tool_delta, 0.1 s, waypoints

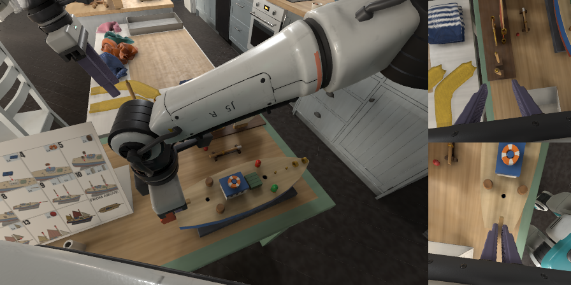R -87 421 154, 2 100 1, 37 0 -93, 9. L -294 296 456, 25 96 9, 37 0 -93, 56. Base. Head 9 51. Camera 572, 0 77 63, 100 0 0

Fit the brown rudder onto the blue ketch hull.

R500500504500500502498 L501500499500500499500 B500500500
